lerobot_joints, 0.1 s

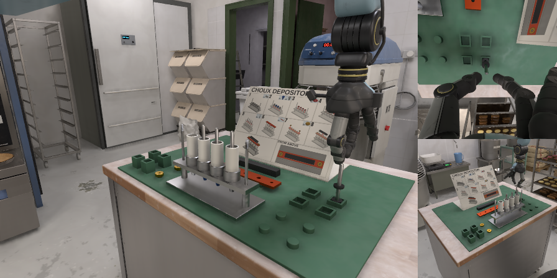R joints 18 59 2 104 -6 14 0, 679 -174 1054, 6 -1 -100, 98 -19 6, 23, tips 0 -24 176, 30 124 157, 0 22 178, -30 124 157. Torso joints 895. Camera -15 -260 1277, 78 56 -28, 58 -82 -2
{"j1.pos": 17.6, "j2.pos": 58.7, "j3.pos": 2.3, "j4.pos": 104.1, "j5.pos": -6.2, "j6.pos": 14.0, "j7.pos": 0.4, "grip.pos": 15, "thumb_x.pos": 0.0, "thumb_y.pos": -24.0, "thumb_z.pos": 176.0, "index_x.pos": 30.3, "index_y.pos": 124.4, "index_z.pos": 157.3, "middle_x.pos": 0.0, "middle_y.pos": 22.3, "middle_z.pos": 178.2, "ring_x.pos": -30.3, "ring_y.pos": 124.3, "ring_z.pos": 157.2, "t1.pos": 895.4}

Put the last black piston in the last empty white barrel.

{"j1.pos": 17.6, "j2.pos": 59.1, "j3.pos": 2.2, "j4.pos": 103.8, "j5.pos": -6.2, "j6.pos": 13.7, "j7.pos": 0.4, "grip.pos": 15, "thumb_x.pos": 0.0, "thumb_y.pos": -24.0, "thumb_z.pos": 176.1, "index_x.pos": 30.3, "index_y.pos": 124.6, "index_z.pos": 157.3, "middle_x.pos": 0.0, "middle_y.pos": 22.2, "middle_z.pos": 178.3, "ring_x.pos": -30.3, "ring_y.pos": 124.4, "ring_z.pos": 157.1, "t1.pos": 895.3}
